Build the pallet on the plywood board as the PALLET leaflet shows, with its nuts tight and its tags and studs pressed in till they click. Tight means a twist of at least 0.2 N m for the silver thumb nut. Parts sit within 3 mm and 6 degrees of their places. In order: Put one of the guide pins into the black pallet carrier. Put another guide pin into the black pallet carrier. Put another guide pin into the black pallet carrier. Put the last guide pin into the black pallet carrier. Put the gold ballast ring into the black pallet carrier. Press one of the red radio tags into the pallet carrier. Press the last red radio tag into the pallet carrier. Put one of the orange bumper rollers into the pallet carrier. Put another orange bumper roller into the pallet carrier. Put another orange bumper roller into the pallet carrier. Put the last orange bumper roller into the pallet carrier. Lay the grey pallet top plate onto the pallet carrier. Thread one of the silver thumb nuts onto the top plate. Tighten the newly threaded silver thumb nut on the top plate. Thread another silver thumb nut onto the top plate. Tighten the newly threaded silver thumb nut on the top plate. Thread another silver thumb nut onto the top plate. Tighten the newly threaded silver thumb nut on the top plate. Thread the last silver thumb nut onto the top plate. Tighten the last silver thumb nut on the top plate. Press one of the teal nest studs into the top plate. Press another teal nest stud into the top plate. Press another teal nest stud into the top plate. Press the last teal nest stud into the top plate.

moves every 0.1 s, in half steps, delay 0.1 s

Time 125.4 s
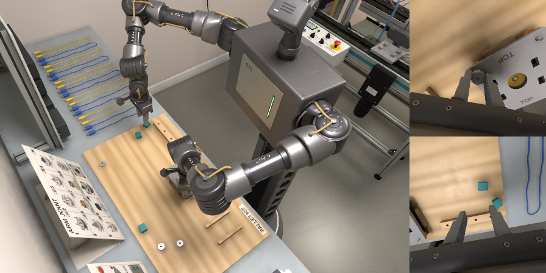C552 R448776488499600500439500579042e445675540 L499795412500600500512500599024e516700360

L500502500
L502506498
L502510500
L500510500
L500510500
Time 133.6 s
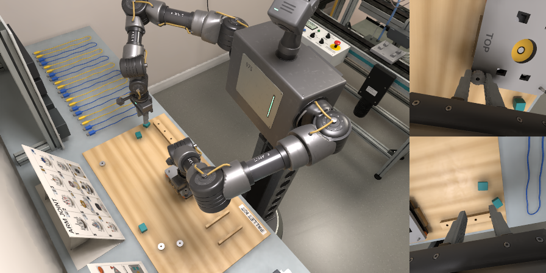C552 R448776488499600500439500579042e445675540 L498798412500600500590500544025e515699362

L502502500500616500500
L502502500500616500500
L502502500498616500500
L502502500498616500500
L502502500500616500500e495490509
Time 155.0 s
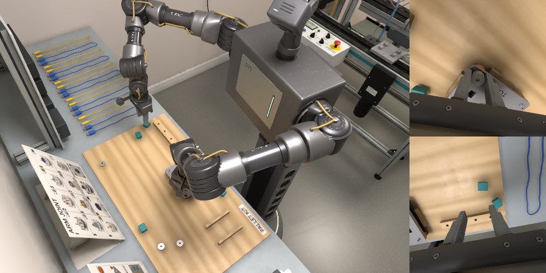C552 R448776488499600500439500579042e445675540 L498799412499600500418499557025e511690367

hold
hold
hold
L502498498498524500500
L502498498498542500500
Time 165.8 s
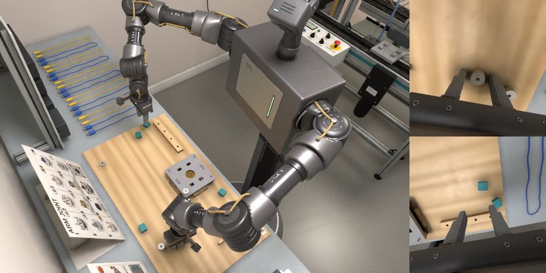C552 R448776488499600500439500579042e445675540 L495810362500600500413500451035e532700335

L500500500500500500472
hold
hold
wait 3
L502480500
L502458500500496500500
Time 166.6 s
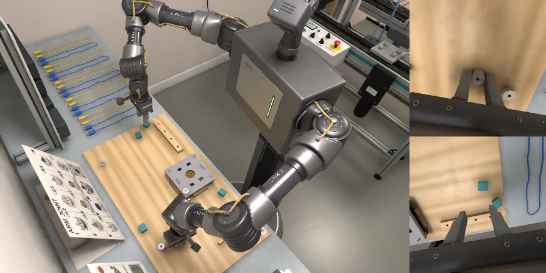C552 R448776488499600500439500579042e445675540 L495810362500600500413500451024e532699335

L500432500500484500500
L503422504500472500500e505444481
L509428519500466500500
L517448536500462498500
L525472561502462498500
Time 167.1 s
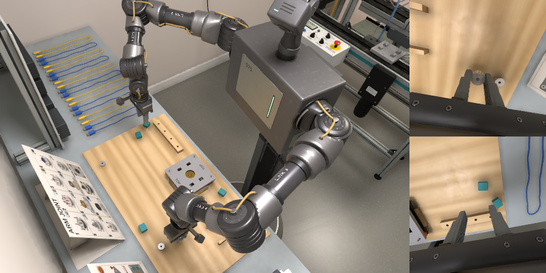C552 R448776488499600500439500579042e445675540 L496793365499600500424499435024e533688331

L531488576500462500500
L537498586500462500500
L539500587500460500500
L537500586500460500500
L537500586500462500500
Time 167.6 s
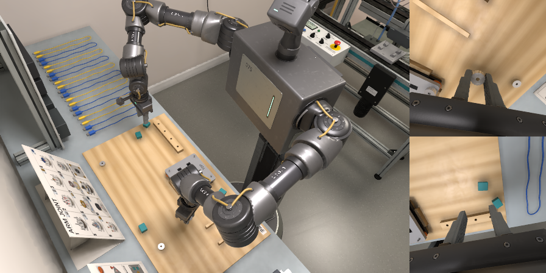C552 R448776488499600500439500579042e445675540 L503791382500600500448500415024e529692336

L537500586502462500500
L537500588502460500500e464518558
L537500586500460498500e454498571
L537500586500462498500e453496580
L537500586500462500500e459504581
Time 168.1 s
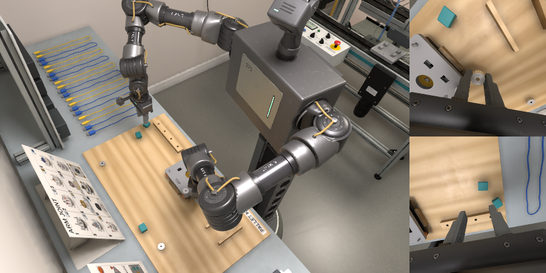C552 R448776488499600500439499579042e445675540 L513791406500600500483500401024e518696354

L539500587500460500500e460500585
L539498585500460500500e463500592
L536502582500462500500e471508591
L530512566500470500500
L521522549500478500500
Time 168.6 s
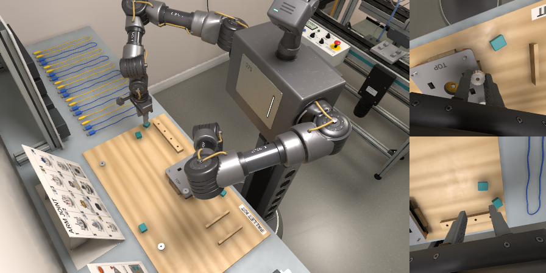C552 R448776488499600500439499579042e445675540 L522791426500600500514500401024e511697372

L512522525502488500500
L503514506
L500506498
L500502498500500500500
hold
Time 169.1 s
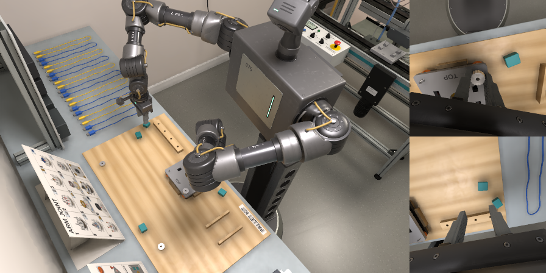C552 R448776488499600500439499579042e445675540 L524795432500600501524501403024e510702378

hold
R500498500 L500498502
Re500502502 Le496500503
Re503506506 Le494502503
Re503512508 Le494506501
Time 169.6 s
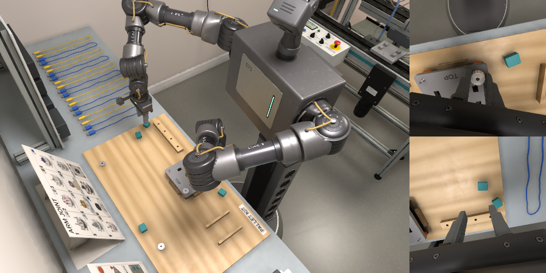C552 R448776488499600500439500579042e445675540 L524795433500600500524500403024e510702379

Re503512508 Le494506501
Re503512506 Le494506501
R500500500
Re502506502 L502500498e498504500
hold
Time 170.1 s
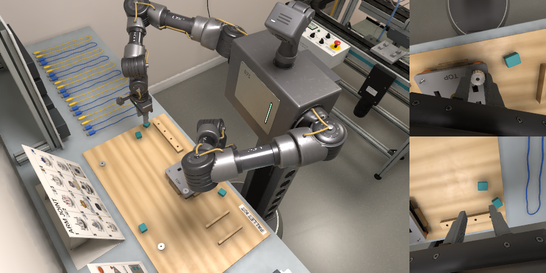C552 R448776488499600500439500579042e446678542 L524795432500600500524500403024e508703379

hold
hold
hold
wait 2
L500502500
L500504500498500500500
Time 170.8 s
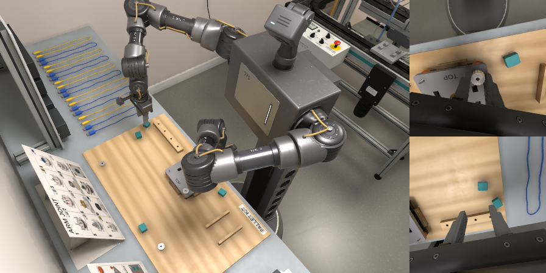C552 R448776488499600500439500579042e446678542 L525795432500600500524500403024e508703379

L500508500
L500510500
L500512500
L500512500
L500512500
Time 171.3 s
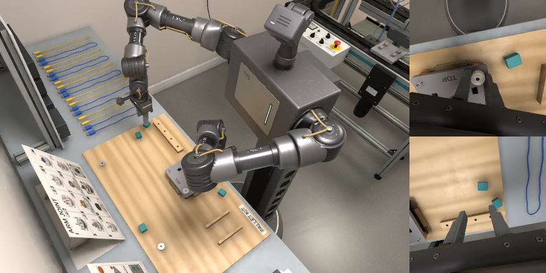C552 R448776488499600500439500579042e446678542 L525797432500600499524499403024e509705379

L500508500
hold
hold
L500502500500544500500
L500502500500590500500
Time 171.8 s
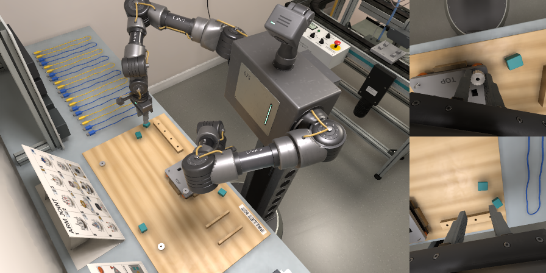C552 R448776488499600500439500579042e446678542 L525798432500600500522500402024e509706379

L500502500500616500500
L500502500500618500500
L500502500500618500500e495480509
L500502500500620500500
L500504500500620500500
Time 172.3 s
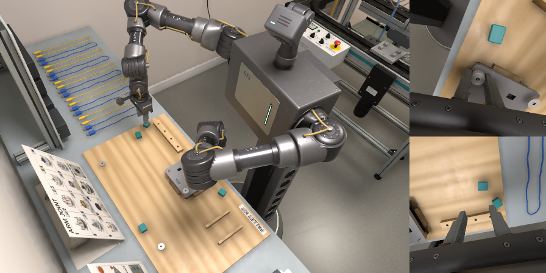C552 R448776488499600500439500579042e446678542 L525798432500600500423500436024e508702381

L500504500500618500500e500500502
L500502500498618500500e501512496
L500502500498616500500
L500502500500618500500
L500502500500616500500
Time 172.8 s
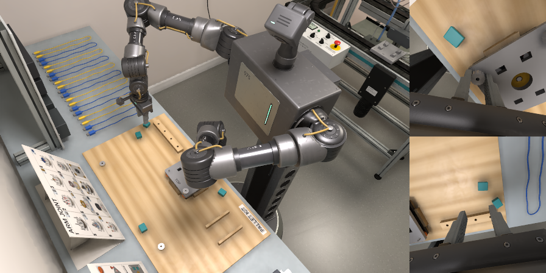C552 R448776488499600500439499579042e446678542 L525798432500600500403500523024e508702381

L500502500500618500500e503510495
L500504500500618500500
L500502500498618500500
L500502500498610500500
L500502500500572500500
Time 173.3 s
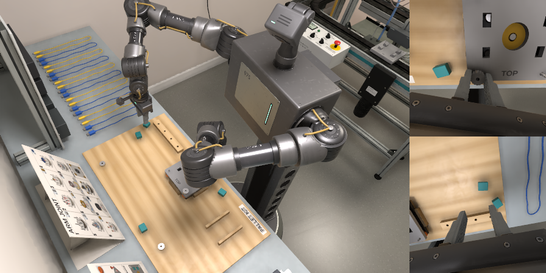C552 R448776488499600500439499579042e446678541 L525798432500600500469500595024e508701381

hold
hold
hold
L500500500
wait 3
L500502500500494500515
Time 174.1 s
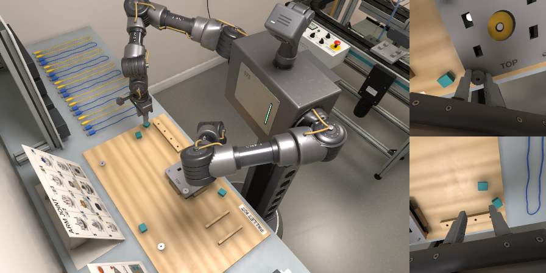C552 R448776488499600500439500579042e446678541 L525798432500600500491500600024e507700382

L500502500500480500512
L500502500500444500500
L500500500500410500500
L500500500500390500500
L500500498500384500500
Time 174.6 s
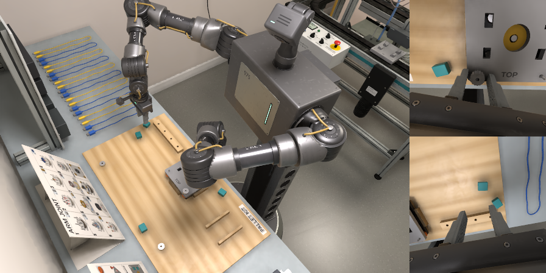C552 R448776488499600500439500579042e446678541 L525799432500600500439500579036e508703381

L500500500500384500500
L500500500500384500500
L500500500500384500500
L502500500500384500500e502506498
L502500500500384500500e495484507
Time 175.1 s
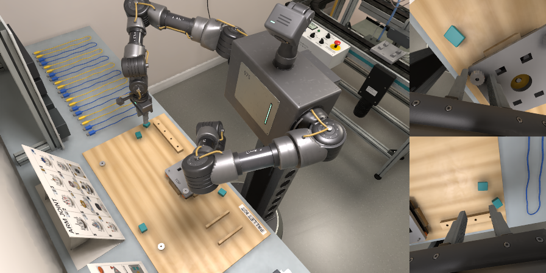C552 R448776488499600500439500579042e446678541 L524799432500600500400500500036e509706379

L500500500500384502500
L500500500500384502500
L500500500500384500500
L500500500500384500500e498496502
L502500498500384500500e495484507
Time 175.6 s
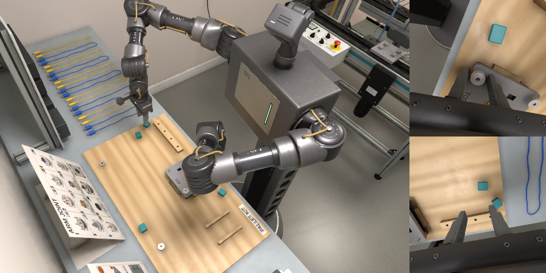C552 R448776488499600500439500579042e446678542 L524799432500600500456500410036e509706379

L500500500500386500500
L500500502500386500500
L500500500500384500500
L502500498500384500500e499492504
L500500498500384500500e495482509
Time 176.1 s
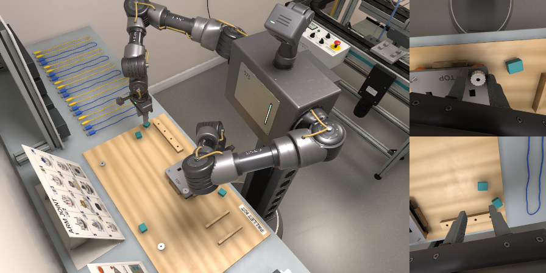C552 R448776488499600500439500579042e446678542 L525799432500600500554500416036e509707379

L500498500500386500500
L500500502500384500500
L500500500500384500500e502506498
L502500498500386500500e497488505
L502500498500390500464
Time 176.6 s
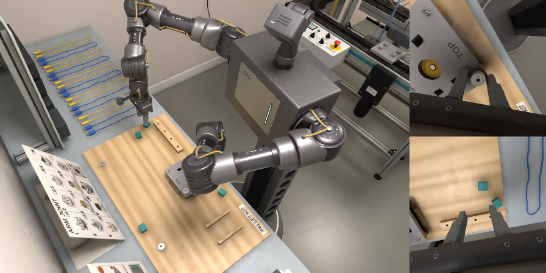C552 R448776488499600500439500579042e446678542 L524799432500600500600500491036e509707379

L500500502500422500500e498496502
L500500502500466500500
L500498500500532500500
L500500500500586500500
L500500500500614500500
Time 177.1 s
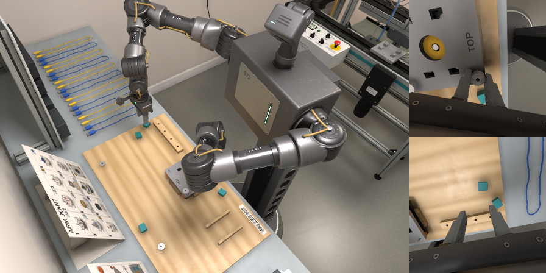C552 R448776488499600500439500579042e446678541 L525799432500600500600500508025e508704380

L500500500500618500500
L500500500500620500500e495482511
L500500500500618500500
L500500500500620500500e502506500
L500500500500618500500
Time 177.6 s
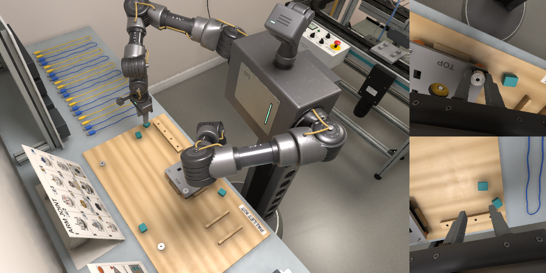C552 R448776488499600500439500579042e446678541 L524799432500600500557500418025e508702381

L500500500500620500500
L500500498500620500500
L500500498500618500500e502504498
L500500498500620500500e503510495
L502500500500618500500
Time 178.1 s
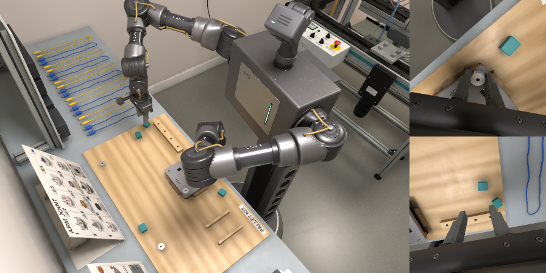C552 R448776488499600500439500579042e446678542 L524799432500600500458500409025e508702381

L502500500500620500500
L500500500500620500500e502506498
L500500500500620500500
L500500500500618500500
L500500500500618500500
